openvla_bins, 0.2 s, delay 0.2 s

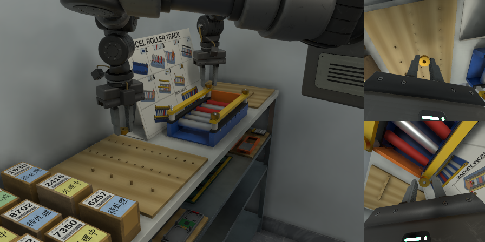R 101 -143 1183, 1 92 38, -95 13 -30, 36. L -154 19 826, 0 92 39, 77 -24 59, 26. Camera 1247, 0 -92 -38

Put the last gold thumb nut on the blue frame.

128 128 128 127 44 93 84 152 108 156 128 84 111 30
